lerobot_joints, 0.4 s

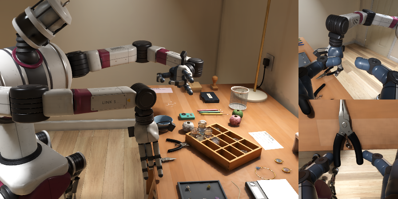R joints 136 -12 80 56 -81 -80 108, 712 149 9, 9 5 -99, 75 -66 4, 49, tips 0 -35 145, 23 93 137, 0 32 146, -23 93 137. L joints 141 81 74 88 3 -78 -4, 629 336 219, 8 -100 0, -100 -8 0, 21, tips 0 20 129, 23 -102 129, 0 -19 131, -23 -103 129. Torso joints 5. Camera 1234 -459 576, -60 70 -39, 76 66 0
{"right_j1.pos": 136.3, "right_j2.pos": -12.1, "right_j3.pos": 80.0, "right_j4.pos": 55.5, "right_j5.pos": -81.3, "right_j6.pos": -79.9, "right_j7.pos": 108.4, "right_grip.pos": 39, "right_thumb_x.pos": 0.0, "right_thumb_y.pos": -34.6, "right_thumb_z.pos": 144.6, "right_index_x.pos": 23.0, "right_index_y.pos": 93.1, "right_index_z.pos": 137.1, "right_middle_x.pos": 0.0, "right_middle_y.pos": 32.3, "right_middle_z.pos": 146.5, "right_ring_x.pos": -23.0, "right_ring_y.pos": 93.0, "right_ring_z.pos": 137.1, "left_j1.pos": 141.5, "left_j2.pos": 81.0, "left_j3.pos": 74.2, "left_j4.pos": 88.2, "left_j5.pos": 2.8, "left_j6.pos": -78.4, "left_j7.pos": -3.6, "left_grip.pos": 17, "left_thumb_x.pos": 0.0, "left_thumb_y.pos": 20.0, "left_thumb_z.pos": 128.8, "left_index_x.pos": 23.0, "left_index_y.pos": -102.4, "left_index_z.pos": 128.9, "left_middle_x.pos": 0.0, "left_middle_y.pos": -18.7, "left_middle_z.pos": 130.9, "left_ring_x.pos": -23.0, "left_ring_y.pos": -102.5, "left_ring_z.pos": 129.2, "t1.pos": 5.3}

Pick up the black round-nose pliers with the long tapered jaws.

{"right_j1.pos": 136.3, "right_j2.pos": -12.1, "right_j3.pos": 80.0, "right_j4.pos": 55.5, "right_j5.pos": -81.3, "right_j6.pos": -79.9, "right_j7.pos": 108.4, "right_grip.pos": 25, "right_thumb_x.pos": 0.0, "right_thumb_y.pos": -27.7, "right_thumb_z.pos": 143.6, "right_index_x.pos": 23.0, "right_index_y.pos": 92.6, "right_index_z.pos": 137.2, "right_middle_x.pos": 0.0, "right_middle_y.pos": 22.5, "right_middle_z.pos": 144.5, "right_ring_x.pos": -23.0, "right_ring_y.pos": 92.2, "right_ring_z.pos": 137.2, "left_j1.pos": 141.5, "left_j2.pos": 81.0, "left_j3.pos": 74.2, "left_j4.pos": 88.2, "left_j5.pos": 2.8, "left_j6.pos": -78.4, "left_j7.pos": -3.6, "left_grip.pos": 17, "left_thumb_x.pos": 0.0, "left_thumb_y.pos": 19.9, "left_thumb_z.pos": 128.9, "left_index_x.pos": 23.0, "left_index_y.pos": -102.1, "left_index_z.pos": 129.4, "left_middle_x.pos": 0.0, "left_middle_y.pos": -18.8, "left_middle_z.pos": 130.9, "left_ring_x.pos": -23.0, "left_ring_y.pos": -102.9, "left_ring_z.pos": 129.1, "t1.pos": 5.3}
